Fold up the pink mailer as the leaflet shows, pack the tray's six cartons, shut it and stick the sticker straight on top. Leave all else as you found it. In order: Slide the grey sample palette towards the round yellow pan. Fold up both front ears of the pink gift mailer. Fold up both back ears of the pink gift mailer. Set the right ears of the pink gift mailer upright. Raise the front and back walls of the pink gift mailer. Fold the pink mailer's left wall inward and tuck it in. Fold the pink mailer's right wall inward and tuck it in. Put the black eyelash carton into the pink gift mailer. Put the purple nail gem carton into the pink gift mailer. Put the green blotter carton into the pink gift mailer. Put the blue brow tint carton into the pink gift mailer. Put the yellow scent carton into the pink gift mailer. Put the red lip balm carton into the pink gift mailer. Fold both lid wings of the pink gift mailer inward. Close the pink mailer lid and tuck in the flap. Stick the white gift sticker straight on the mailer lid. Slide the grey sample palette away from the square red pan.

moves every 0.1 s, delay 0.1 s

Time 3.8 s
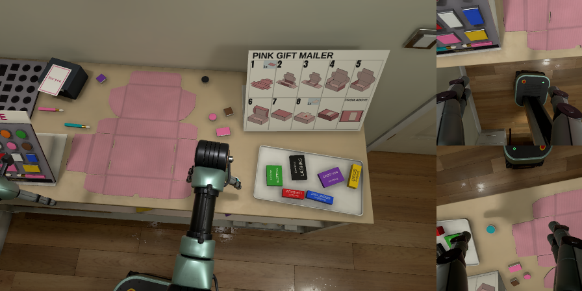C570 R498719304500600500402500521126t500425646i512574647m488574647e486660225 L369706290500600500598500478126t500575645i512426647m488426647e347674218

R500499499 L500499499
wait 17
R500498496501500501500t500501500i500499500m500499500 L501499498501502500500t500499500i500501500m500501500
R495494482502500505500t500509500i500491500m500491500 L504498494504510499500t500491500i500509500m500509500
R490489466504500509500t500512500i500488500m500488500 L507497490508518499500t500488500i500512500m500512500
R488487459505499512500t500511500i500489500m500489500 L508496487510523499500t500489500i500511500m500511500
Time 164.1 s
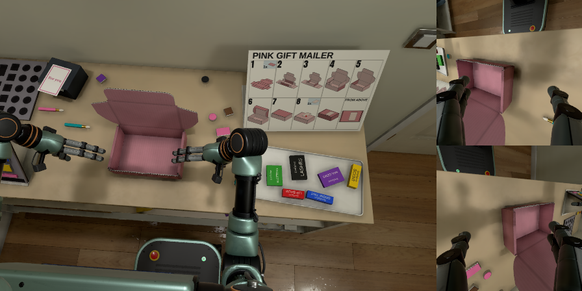C570 R487715318444583504418444509126t500425646i512573647m488573647e514696241 L398715323546589496412547509126t500575645i512426647m488426647e356686250

R541495502487526498500t500511500i500489500m500489500
R544495501486528498500t500509499i500489499m500490499
R543495501486528497500t500507500i500489500m500489500
R544494500486528497500t500506500i500489500m500489500
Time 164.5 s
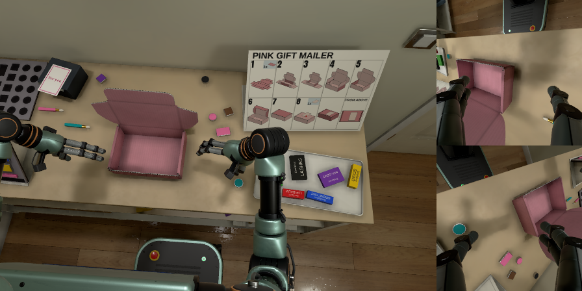C570 R504713319449586508426452547101t500439646i512557647m488558647e531694240 L398715323546589496412547509126t500575645i512426647m488426647e356686250

R544494500486529497500t500506500i500488500m500488500
R544495500487529498500t500507500i500495500m500490500
R543495501487529498500t500508500i500495500m500496500
R541494502488528497500t500508500i500496500m500497500
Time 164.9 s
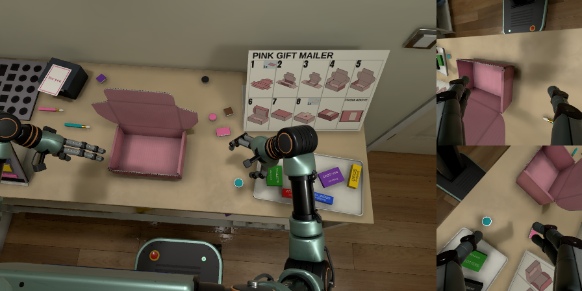C570 R523711319457590510453468582082t500447646i512546647m488545647e552686238 L398715323546588496412547509126t500575645i512426647m488426647e356686250

R541493503488529497500t500499500i500499500m500499500
R540494501489529497500t500503500i500494500m500493500
R542494500489530497500t500501500i500499500m500499500
R541495500490530497500t500505500
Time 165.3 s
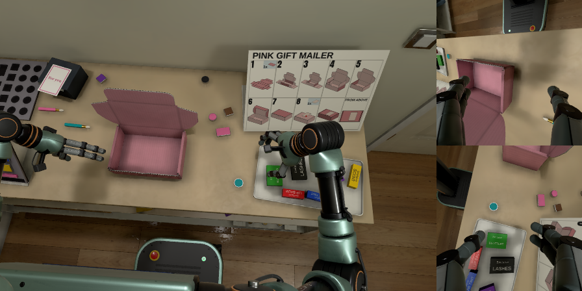C570 R541709320465593511492485599074t500451646i512542647m488541647e566676237 L398715323546589496412547509126t500575645i512426647m488426647e356686250

R541494500491530497500i500499500m500499500
R542493500491530497500t500510499i500492499m500493499
R541493500491530497500t500501500i500499500m500499500
R541494501492530497500t500500499i500502500m500503500
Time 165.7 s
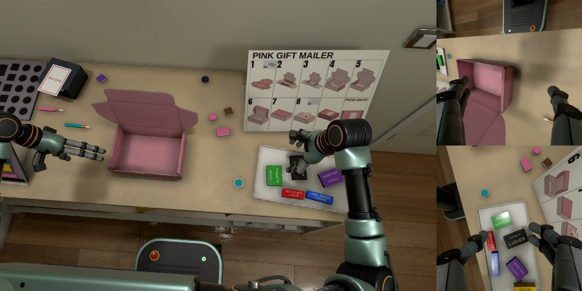C570 R559707320474596511535499594063t500458646i512539646m488538646e575666236 L398715323546589496412546509126t500575645i512426647m488426647e356686250

R541494502494530497500t500497500
R541494502494530496500i500503500
R542494501494531496500
R541494501495531497500
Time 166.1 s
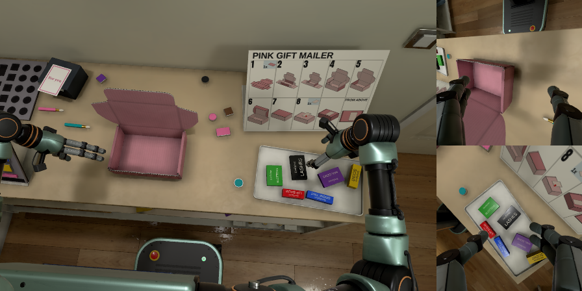C570 R577705321483598510573505568069t500456646i512542646m488542647e580659236 L398715323546589496412546509126t500575645i512426647m488426647e356686250

R541494501497531497500
R541494501498531496500
R541494502498531496500
R541494502499531497500
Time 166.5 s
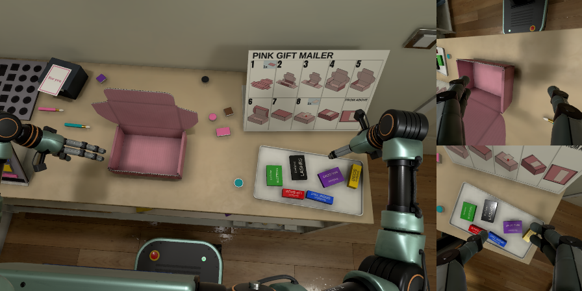C570 R595703322492599511596504528070t500456646i512542646m488543647e582655238 L398715323546589496412546509126t500575645i512426647m488426647e356686250

R541494502499531497500
R541493502500531497500
R530495501501524498500
R514497499501512498500
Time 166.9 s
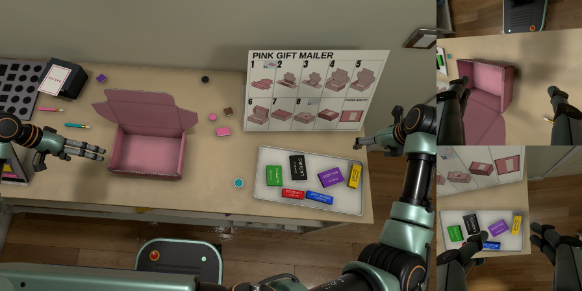C570 R613700323501599512598502483070t500456646i512542646m488543647e582653243 L398715323546589496412546509126t500575645i512426647m488426647e356686250

hold
R499498499
hold
hold
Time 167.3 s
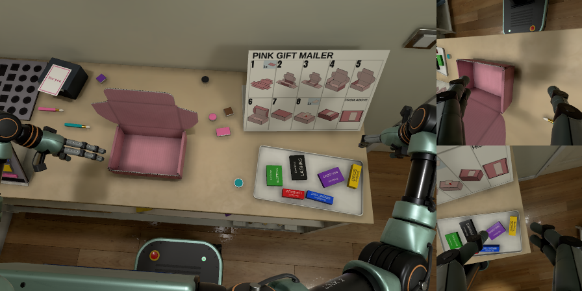C570 R615700323503599512597500477070t500456646i512542646m488543647e582653243 L398715323546589496412546509126t500575645i512426647m488426647e356686250

hold
B499500501
B492503508
B479508520
R497497496500500500500 B464513534
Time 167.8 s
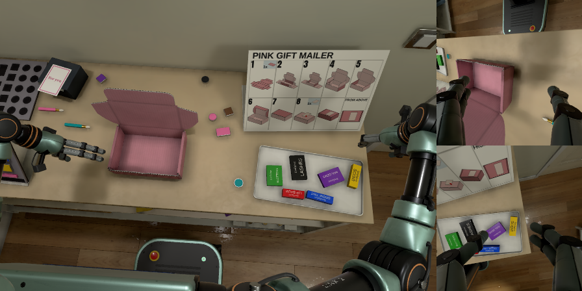C570 R614701324502599512598500478070t500456646i512542646m488543647e582653243 L397715322546589496412546508126t500575645i512426647m488426647e356686249

B453516544
B446519551
B446519551
B450517548
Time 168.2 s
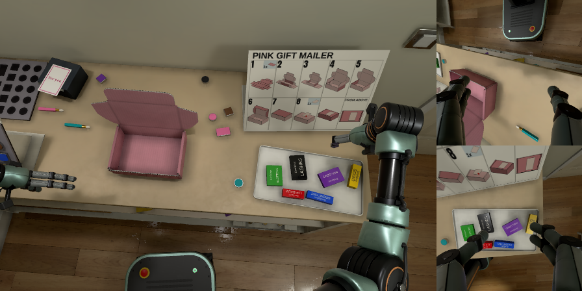C570 R592700324501599512599500490070t500456646i512542646m488543647e570652240 L377715295546589502411546497126t500575645i512426647m488426647e344686218

B461513539
B473509527
B488505513
hold
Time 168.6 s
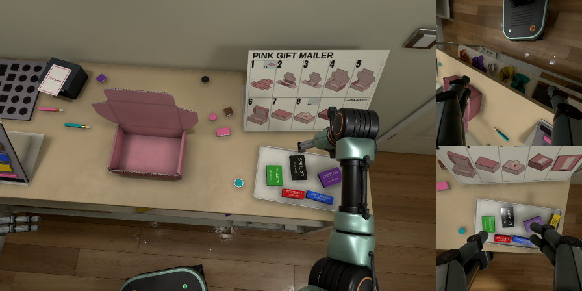C570 R570700321500599512600500502070t500456646i512542646m488543647e558653238 L360715268546588508413547487126t500575645i512426647m488426647e338687189

hold
hold
hold
hold
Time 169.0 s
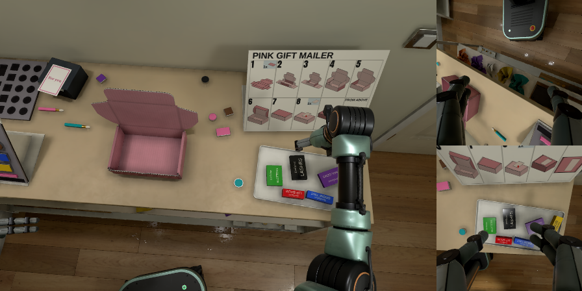C570 R570701324499599512600500502070t500456646i512542646m488543647e558653238 L360715269546589507413546486126t500575645i512426647m488426647e338687188

hold
hold
hold
hold
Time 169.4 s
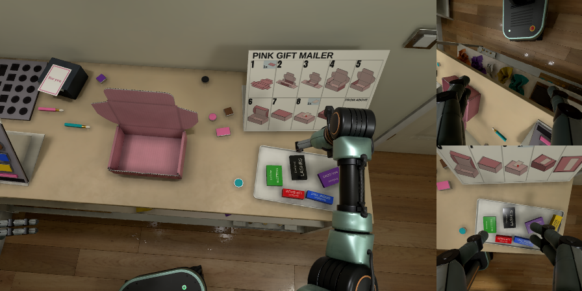C570 R570700322499599512600500502070t500456646i512542646m488543647e558653238 L360715268546589508412546486126t500575645i512426647m488426647e338686188

hold
R500502498e499505501 L500503498e500505501
R500511498e499513501 L499512498e500513501
R499519498e499521501 L499520499e501520501
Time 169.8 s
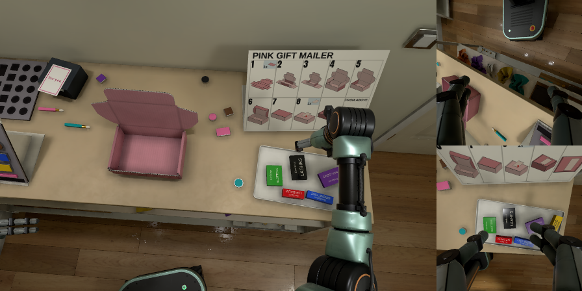C570 R570701323499599512600500502070t500456646i512542646m488543647e558653238 L360716268546589507412546486126t500575645i512426647m488426647e338687188

R499523499e499524501 L500524500e502523501
R499523499e499524501 L500524499e502523500
R500519499e499522501 L499520499e500521501
R500512498e500516501 L499512499e498516502
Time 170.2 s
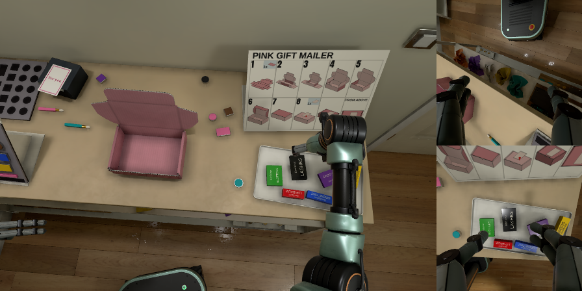C570 R570711323499599512600501502070t500456646i512542646m488543647e558663238 L360726268546589507413547486126t500575645i512426647m488426647e338696188

hold
R499499499
hold
hold
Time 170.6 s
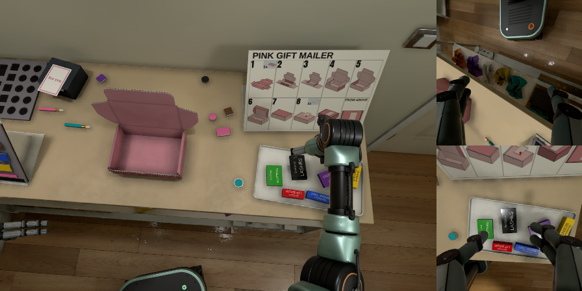C570 R570714323499599512600500502070t500456646i512542646m488543647e558666238 L360729268546589508412546487126t500575645i512426647m488426647e338700188

hold
R501522500493500499500
R501542500488500499500
R496534501490499500500
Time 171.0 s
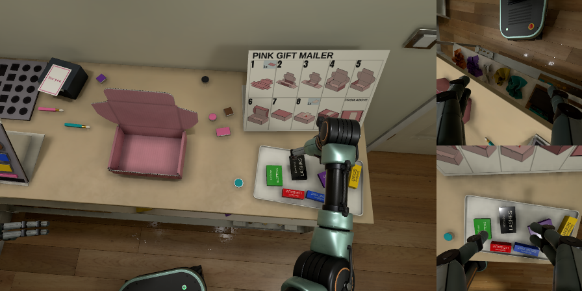C570 R570720323499600506600500502070t500456646i512543646m488543647e555669241 L360729268546589508412546486126t500575645i512426647m488426647e338700188

hold
hold
hold
hold
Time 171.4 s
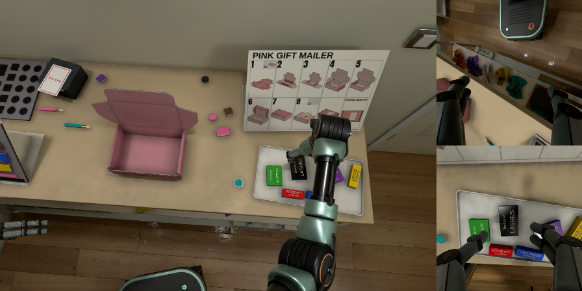C570 R570726323500600500600500503070t500456646i512543646m488543647e549672247 L360729268546589507412546486126t500575645i512426647m488426647e338700188

hold
hold
hold
R499499499
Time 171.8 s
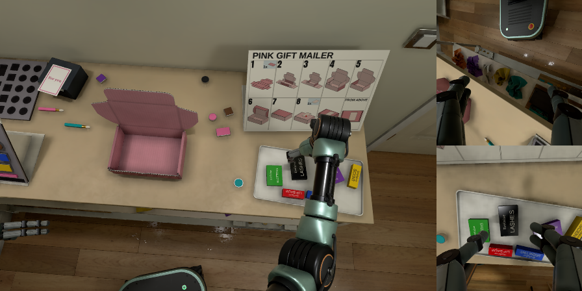C570 R570726323500600500600500503070t500456646i512543646m488543647e548672247 L360729268546589507412546486126t500575645i512426647m488426647e338700188

hold
hold
hold
R500517497t500502500i500498500m500498500
R500535496500501500500t500509500i500493500m500493500
